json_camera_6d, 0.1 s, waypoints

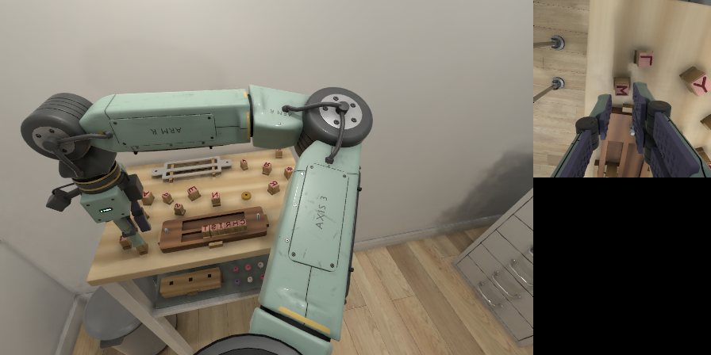R -264 112 485, 1 73 68, -33 -64 69, 22. Base. Camera 477, 0 -73 -68
{"arm": {"position": [-0.264, 0.112, 0.485], "rotation": [-0.944, 0.232, -0.236, -0.331, -0.641, 0.693], "gripper": 0.022}, "base": [0.000, 0.000, 0.000]}

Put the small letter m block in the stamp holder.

{"arm": {"position": [-0.270, 0.119, 0.489], "rotation": [-0.942, 0.231, -0.244, -0.336, -0.648, 0.684], "gripper": 0.026}, "base": [0.000, -0.001, 0.001]}
